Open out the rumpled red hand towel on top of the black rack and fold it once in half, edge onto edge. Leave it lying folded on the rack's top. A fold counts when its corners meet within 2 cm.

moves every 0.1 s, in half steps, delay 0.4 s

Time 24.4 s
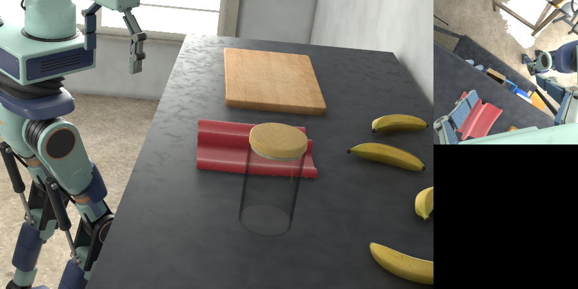C528 R460631575500600500429500571138e420531647

hold
R512502497500514500500
R533506490498536498500
R551510486498556496500
R561512485498568496500
R566514483498572496500
R568514481498574496500
R568514481498576496500
R568512481496576496500
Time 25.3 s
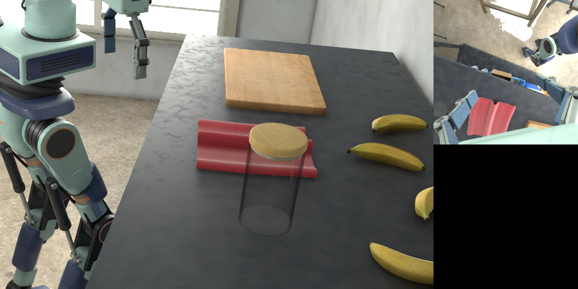C528 R468633572502600500454501589138e423532644

R568512481496574496500
R569512483496574494500
R569514483496574494500
R569514483496576494500
R568514481496574496500
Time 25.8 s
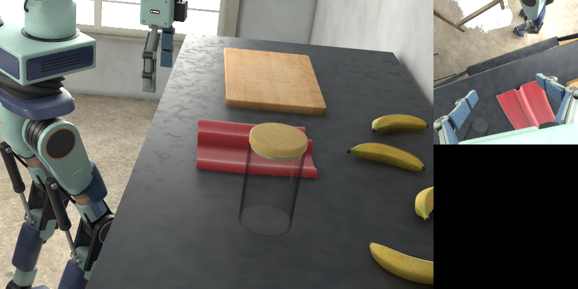C528 R486636567503600496524503597138e434537638

R568512481496574496500
R567512483496574494500
R569512483496574494500
R561512485498566496500
R553512486498558496500
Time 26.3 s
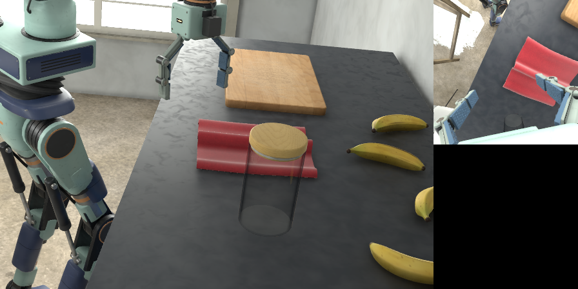C528 R505640562502600492581503558138e449545635

R535508491498538496500
hold
R502498500498502498500
R500498500
hold
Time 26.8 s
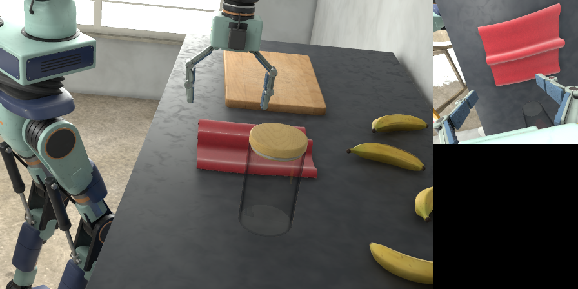C528 R521643558499600490600501499138e465559632

R508512499
R520532500500498500500
R534552501500496500500
R544566499500496500500
R544572499500496500500
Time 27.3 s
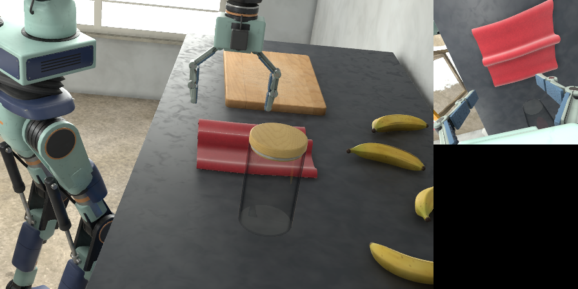C528 R522644558500599489600500496138e466560632

R540572499500496500500
R530568500
R518562499
R510552501
R504540500
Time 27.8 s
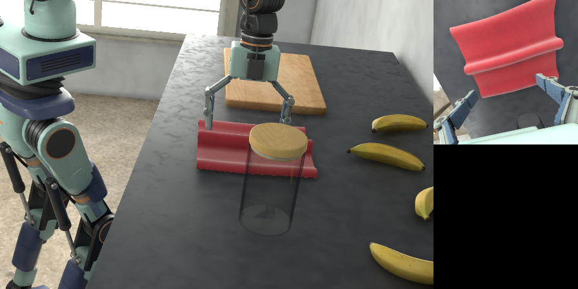C528 R532660558500599490600500499138e472570628

R500524500
hold
R500508500500498500500
hold
hold
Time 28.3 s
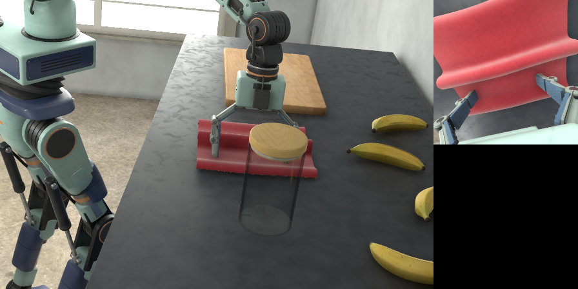C528 R536673558500599490600500499138e477580626

R499506510e496490502
R498504528
R499504540
R501504544500500500500
R502504532
hold
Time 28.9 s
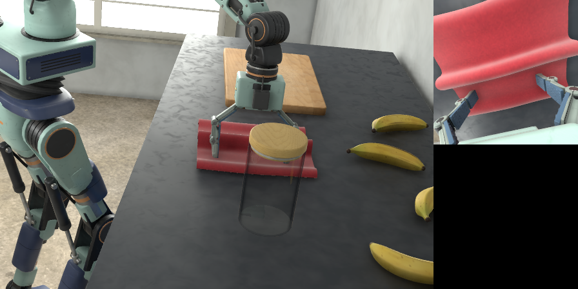C528 R536673559500599489600500500138e477579626

hold
hold
hold
hold
R499478486498500500500
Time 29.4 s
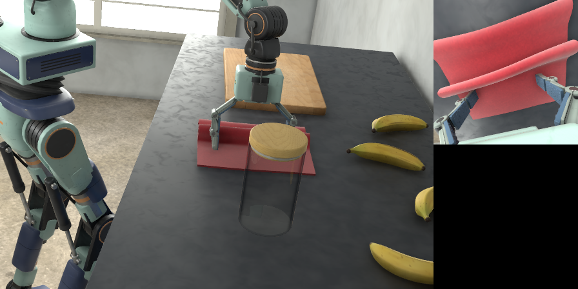C528 R536673566500599489600500500138e476573632

R500458468494500500500
R498470446488500499500
R499500436484500501500
R502526450488500501500
R500536474494500500500
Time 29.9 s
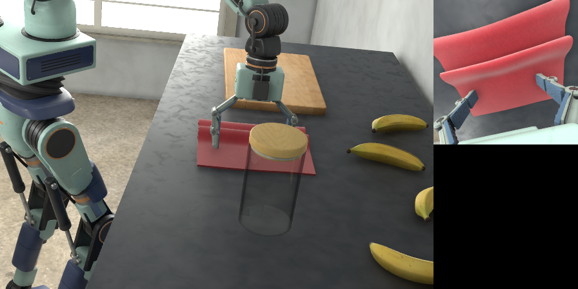C528 R536670564500599488600500500138e476573631

R496524478494500500500
R494508469492500499500
R491502457492500499500
R488502449490500499500
R486502447488500501500
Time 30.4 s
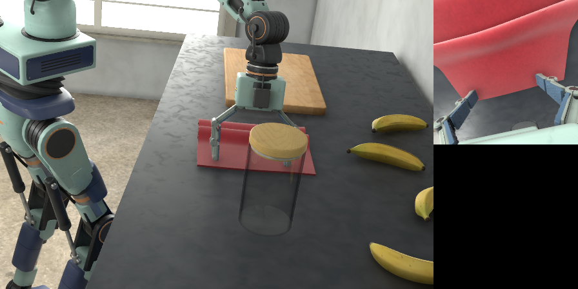C528 R536673552500598479600500500138e477578628

R488500447488500501500
R490502447488500499500
R488502449488500499500
R489500457490500499500
R493502465494500500500
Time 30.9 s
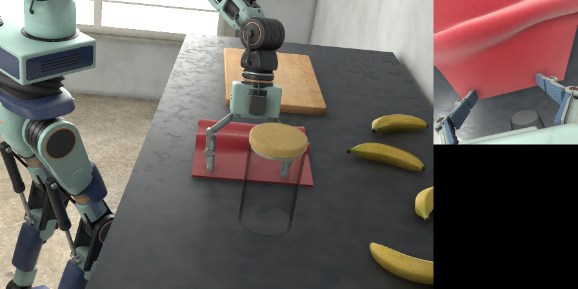C528 R533673540500596470600500500138e477581625

R495502482496500500500
R500502494
hold
hold
R498474506500498500497
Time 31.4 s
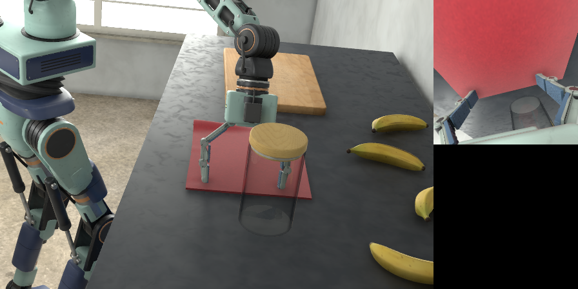C528 R530673529500593463600500500138e476585621

R491448507502492500490
R472438502506476502478
R452448492512460505464
R443460484514452505500
R441472481516450505469
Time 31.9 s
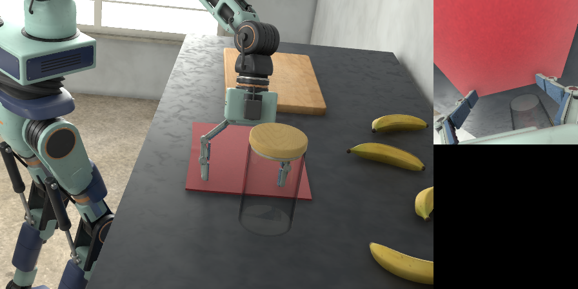C528 R530669529501593463600500501135e476584622

R441478479516448505500
R441480479516448503466
R445482482514450503500
R451484484512456505500
R473492490508474503500
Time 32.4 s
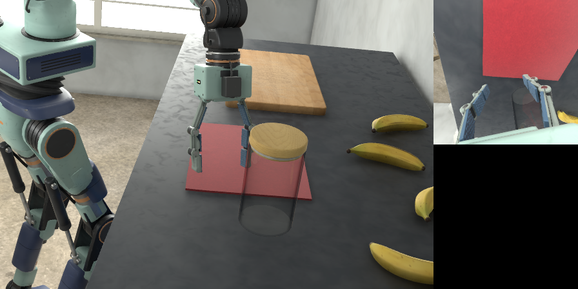C528 R517657527510596475592501540083e463571616

R492498497
hold
R500500500500500502500
hold
hold
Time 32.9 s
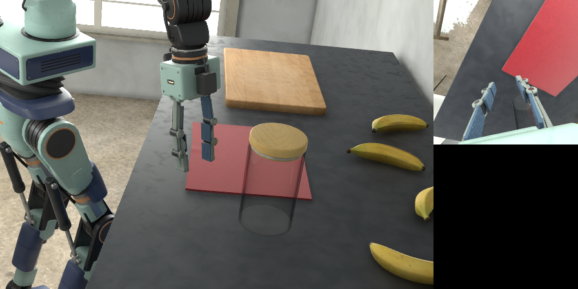C528 R506653523514598489571497570054e452571606

hold
hold
R499524510506500502500
R499546518512500507500
R501560518512500507500
R501556512508500505500
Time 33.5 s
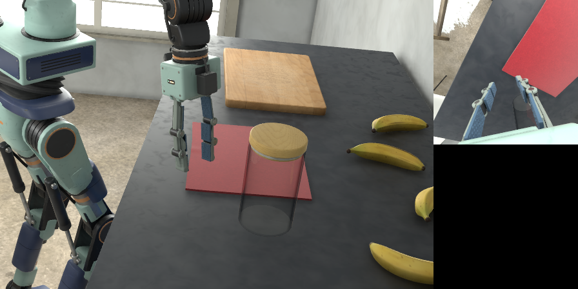C528 R506653523514598489571498570054e452572606

R499546508
R500534502
R500518500
hold
hold
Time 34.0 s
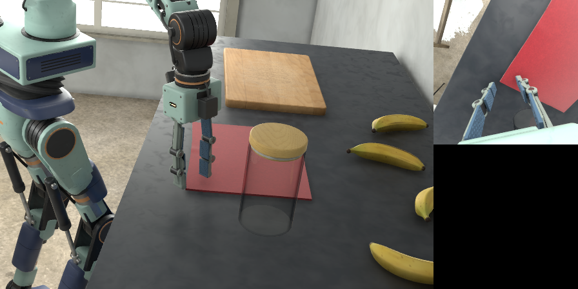C528 R505666526509600497572496570054e455579603

hold
R502508502500500502486
R506508506500500502473
R507508509
R506508506500500502490
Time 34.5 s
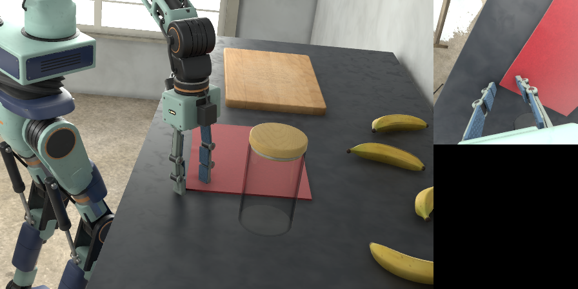C528 R506668526510599497572495570054e455580602

R504508504500500502490
R506508506500500502490
R507508509500500502490
R506508506500500502490
R504508504500500500490
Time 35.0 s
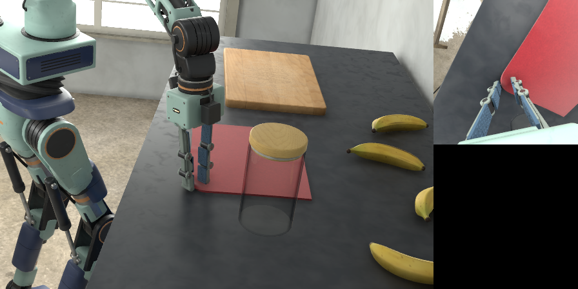C528 R507668528510600497571495570031e456580603

R502506502500500500490
R500506500500500500493
R500506500500500500495
hold
hold
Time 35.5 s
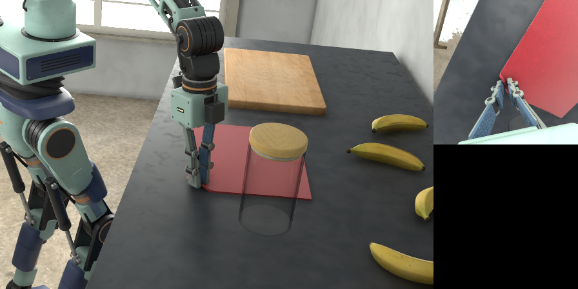C528 R509668530509600497572495570011e457580604

R498482506498486502500
R497460514498472504500
R500446528500466504500
R501450542500464504500
R502456556500464504500
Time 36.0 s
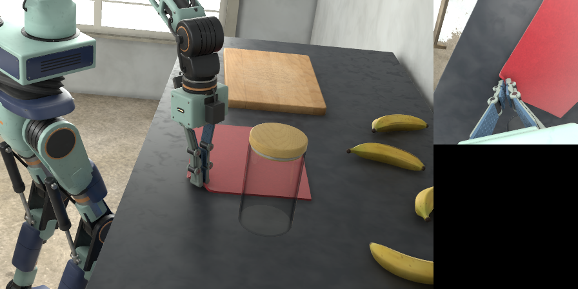C528 R509668530510600497571495571004e457579604

R501462568500464504500
R500468578500464504500
R502478584502464504500
R503486592502464504500
R503496592500466504500
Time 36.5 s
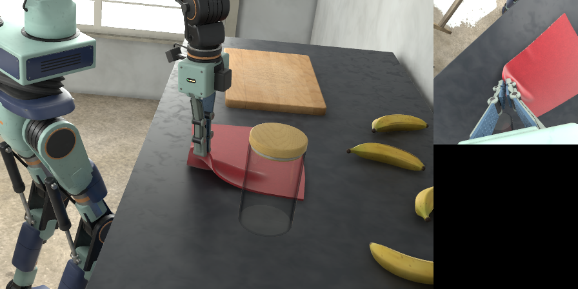C528 R509656541507600499544498590004e454568610

R504502585500468504500
R502506572502470504500e486474527
R501506540502482502500
R499502512
hold
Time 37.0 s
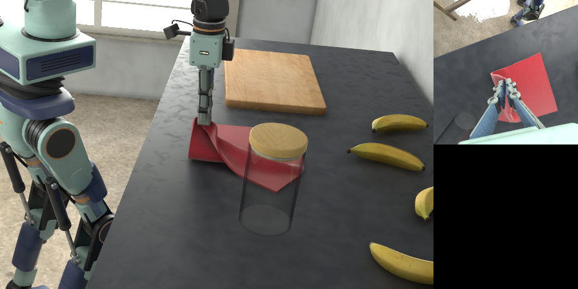C528 R510652565505600499512500599004e450552624

hold
hold
hold
R498510520500490502500
R499520540500478502500
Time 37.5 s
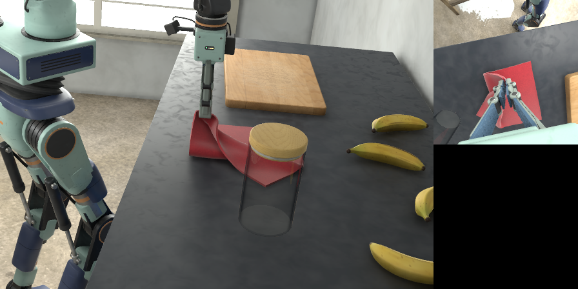C528 R510652572504600500501500600004e448548628

R500524548498472502500
R501526544500472502500
R501530538500474502500
R500530526500478502500
R499516514500486502500
hold
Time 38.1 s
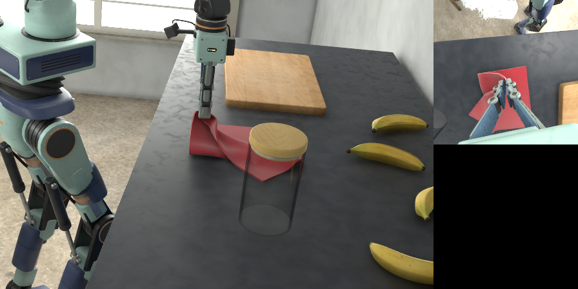C528 R510656579502600500488500599004e448547630

R500500502
hold
R500502500
R502508502500494500500
R502516506500488502500
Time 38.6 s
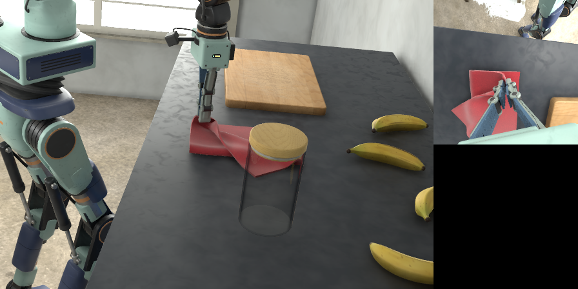C528 R510661585501600500472500596004e449547631

R499518508500488502500
R499516508500488500500
R500510504
hold
hold
hold
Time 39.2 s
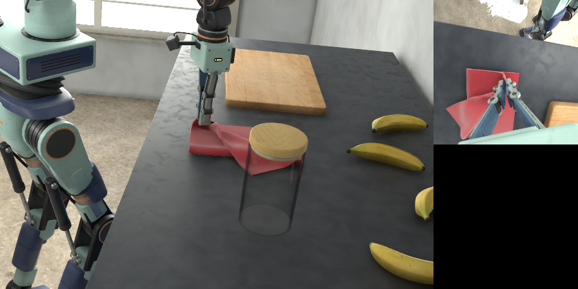C528 R510664587500600500466500594004e450548631

R500496500500500500521
R500494500500500500529
R500490500
R500482498500502500526
R502464494498508496500
R509450487497518492506
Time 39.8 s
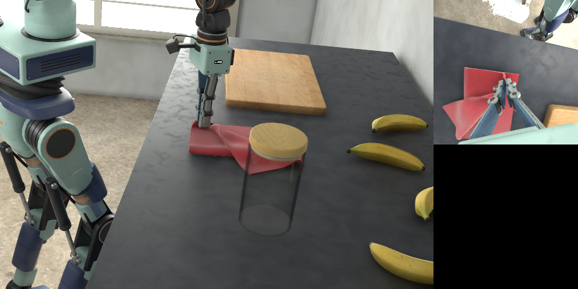C528 R510665587500600500463500593005e450548631

R525454460497528490500
R545472433497532488503
R557488414497532488500
R559494412497532488504
R559496412497532486500
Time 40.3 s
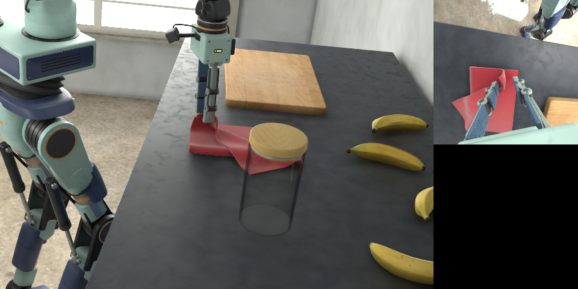C528 R511657586503600499470502595042e447545633

R561498410495532486500
R559498412495530486503
R558496418495528486504
R547498431495524488500
R536498451495520492500
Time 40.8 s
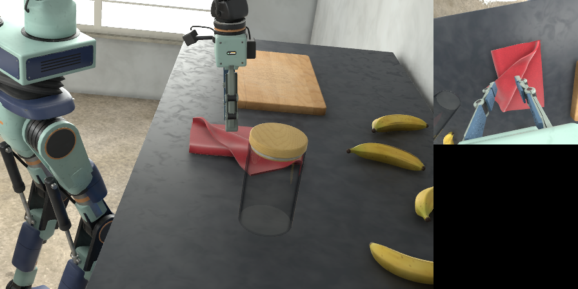C528 R525653564513599494500506600050e454555624

R520498471
R509500491
hold
hold
R491524507510502501500
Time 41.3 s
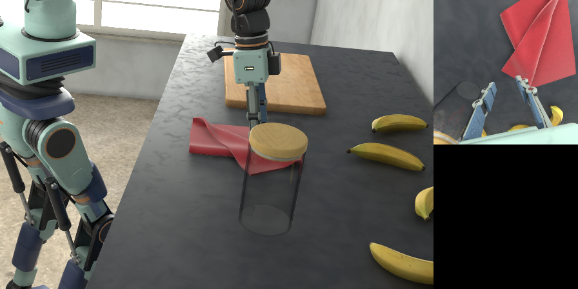C528 R538652544520597487525508597054e463571616

R483550513518504503500
R483564511518504503500
R489558509514502501500
R494550506508500501500
R498538502
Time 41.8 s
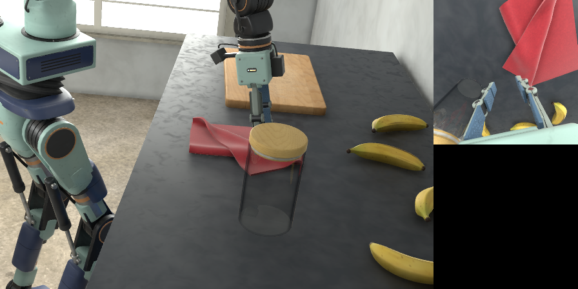C528 R539654544521597488527506596054e463573614

R500520502
hold
hold
hold
hold
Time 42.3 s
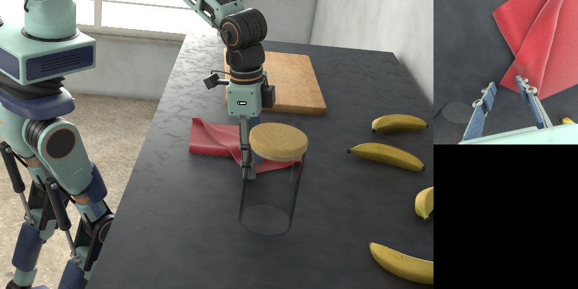C528 R536668546519598499528496596054e464580610

R502508504500500502487
R501506508500500502473
R503506512
R503508510500500502469
R501508508
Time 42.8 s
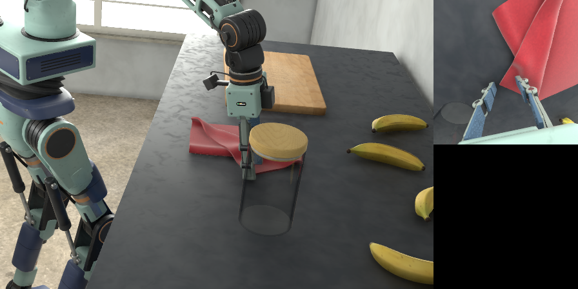C528 R536668546520598499528496596054e464580609

R502506506498500500491
R501506510498500500493
R501504508
R502504506
hold
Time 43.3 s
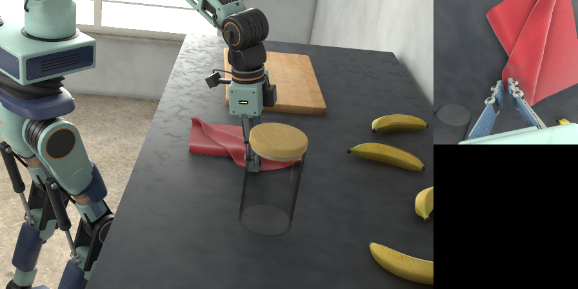C528 R537668549519598499528495596013e464579611

hold
R502504502500500500490
R502502502500502500500
R505482508502508502500
R511462517502514504500
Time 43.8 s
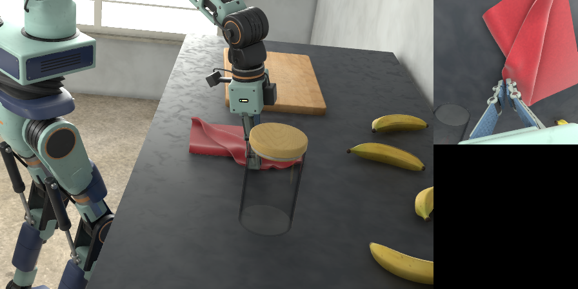C528 R537668550519598498528496596005e464577612

R522448532500518506500
R529446546500520506500
R537456561502520504500
R539468565502520504500
R543482569502518504500
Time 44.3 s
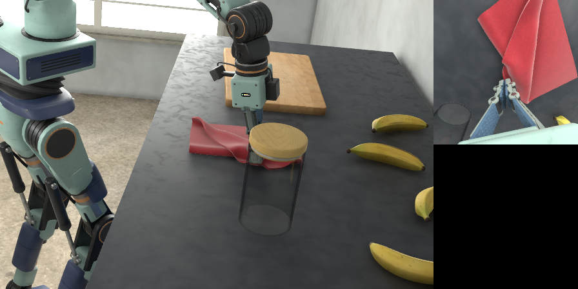C528 R538664552517598498534496594001e465576614

R543492568500518502500
R539500563500516502500
R532504553502514502500
R518506529
hold
